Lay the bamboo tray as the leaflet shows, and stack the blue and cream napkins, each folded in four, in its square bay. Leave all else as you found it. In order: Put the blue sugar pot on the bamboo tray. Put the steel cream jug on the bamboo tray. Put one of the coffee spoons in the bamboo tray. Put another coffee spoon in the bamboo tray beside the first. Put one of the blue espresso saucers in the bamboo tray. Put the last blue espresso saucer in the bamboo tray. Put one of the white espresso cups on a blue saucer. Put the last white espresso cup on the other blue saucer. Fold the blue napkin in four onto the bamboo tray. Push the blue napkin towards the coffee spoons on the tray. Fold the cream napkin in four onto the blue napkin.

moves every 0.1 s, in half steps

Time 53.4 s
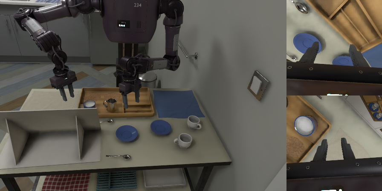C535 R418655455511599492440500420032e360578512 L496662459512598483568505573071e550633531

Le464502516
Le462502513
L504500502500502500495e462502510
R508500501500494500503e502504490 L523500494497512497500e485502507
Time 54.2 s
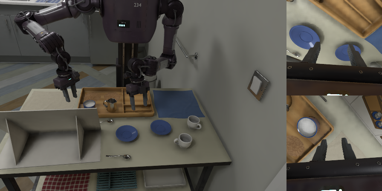C535 R422656454511599493449500414030e363582508 L508662453513596474583504556063e547634536

R524500498501486502500e510502471 L560498475491532489495
R523500497501486502500e510498468 L553496473491532492495
R524500498500486503500e510500471 L548498474492532493495
R524500498500486503500e512498470 L540498473493532498495
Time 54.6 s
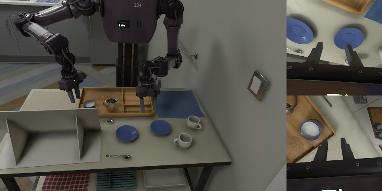C535 R427656453510599495459499409030e365581502 L519662447512593465594501533053e555633537

R524500498501484502500e512496470 L531496475494532499495
R524500498501484502500e513500472 L527496476493534501495
R524500498498486501500e514500473 L524498476493534501495
R524500498498486501500e514498473 L525498474493534501495
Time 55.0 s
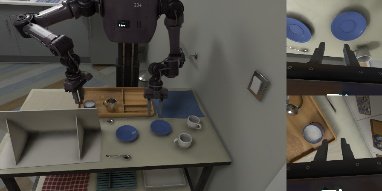C535 R433656452509600496470499405030e367581496 L526662441502591458600502508043e559632537

R524498498501486502500e515496470 L525498474494534502495
R526500497501486502500e518496468 L527498476496532501495
R523500497500486503500e519498469 L524498478496532501495
R523500497500486503500e519500472 L524498478494534502494
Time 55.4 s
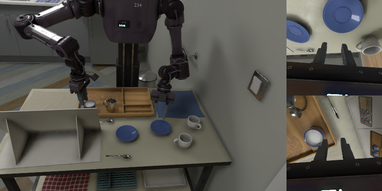C535 R437657451508600498479499402030e371580489 L530661436491589456599502485033e562631533

R523500497500486503500e519498472 L524498476493534501500e546482478
R524500498501484502500e519496472 L527498476493534501500
R524500498501484502500e519494472 L526498479494534502500
R522500498500486503500e520496474 L524496478494534502500e537480473
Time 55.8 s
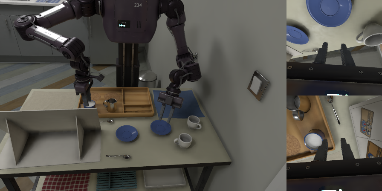C535 R443657450507600499492500400030e375579483 L536661430477587456590502456030e571628529

R522500498500486503500e521498475 L524496478493532501500e550472470
R523500497501486502500e521498475 L521498481496532498500e551468464
R523500497501486502500e522498477 L516498485497534497500e544464459
R523504497498486501500e522498477 L510498490501534494500e538462454
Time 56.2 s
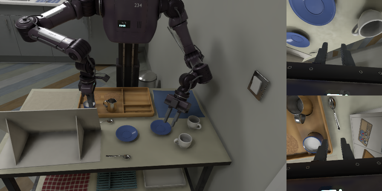C535 R447657449505600500502500400030e379578478 L540661425468586460578499437030e582621522

R524506498498486501500e524496476 L505500493504532492500e528462449
R522512498500486503500e525494474 L501500494505532491500e521462447
R522518498500488503500e529492472 L499500493505532491500e517462445
R523524497500488503500e530492473 L502500493505532491500e513462446
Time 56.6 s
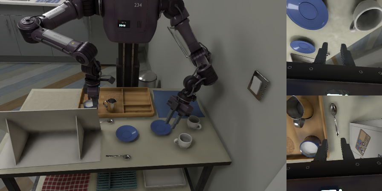C535 R453660448503600500514500401030e385577473 L541661423464588470560497420030e587614514

R494492502499504498500e495504507 L500500503500500500500
R482480507
hold
hold
